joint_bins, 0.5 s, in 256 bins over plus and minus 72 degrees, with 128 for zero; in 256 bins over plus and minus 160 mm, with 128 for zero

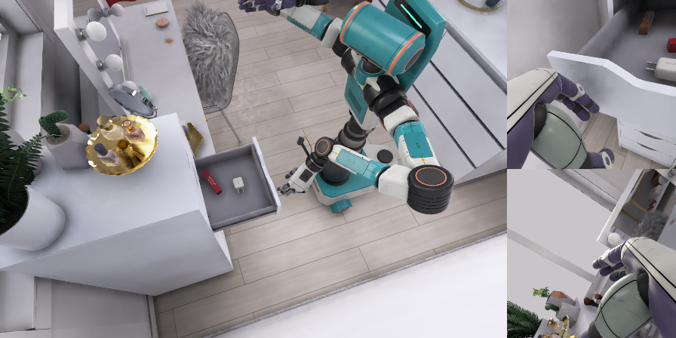R joints 111 50 -42 136 -137 99 -21, 460 -146 498, 77 62 13, 63 -77 -8, 93, tips 15 -10 122, 21 103 119, 4 105 123, -13 105 119, -28 101 98. L joints -33 120 30 142 43 -68 147, 480 237 35, 33 -32 -89, -68 -73 1, 46, tips 15 -17 122, 24 -78 123, 6 -78 123, -9 -31 78, -19 -32 70. Torso joints 268. Camera 705 625 1018, -12 -44 -89, -95 30 -2

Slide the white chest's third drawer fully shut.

128 128 128 128 128 128 128 255 128 128 128 128 128 128 128 128 128 128 128 128 128 128 128 116 135 135 106 123 144 130 125 128 128 128 128 128 128 128 128 128 128 128 128 128 128 128 128
